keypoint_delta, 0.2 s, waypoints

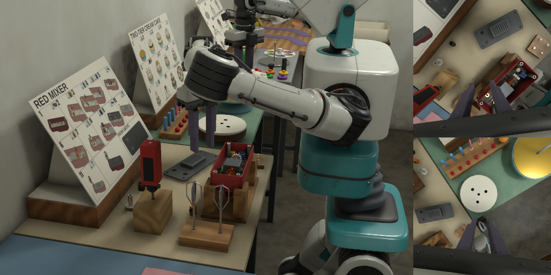R 126 502 1588, 0 100 0, 80 0 60, 30. L -5 560 1192, 1 100 0, 79 -1 61, 40. Base. Camera 1549, 1 41 91, 100 -1 0

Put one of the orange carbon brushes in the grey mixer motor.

R500500500500500500500500500 L486511477479500506516499493
